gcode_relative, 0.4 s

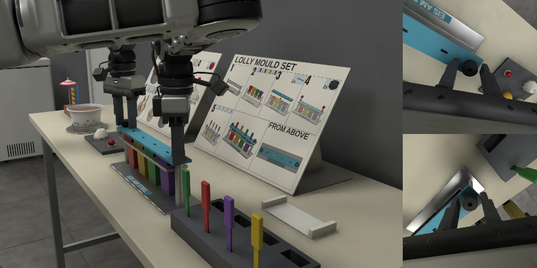R 395 -108 116, 0 0 -100, -56 -83 0, 38. L 409 182 116, 0 0 -100, -27 96 0, 40. Base. Camera 12 -776 374, 53 80 -27, 84 -55 -1

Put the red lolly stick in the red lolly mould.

T1 G91 G1 X-0.3 Y-0.5 Z6.5 A0.0 B0.0 C0.0 S37.1
T2 G91 G1 X0.1 Y0.0 Z7.5 A0.0 B0.0 C0.0 S36.7
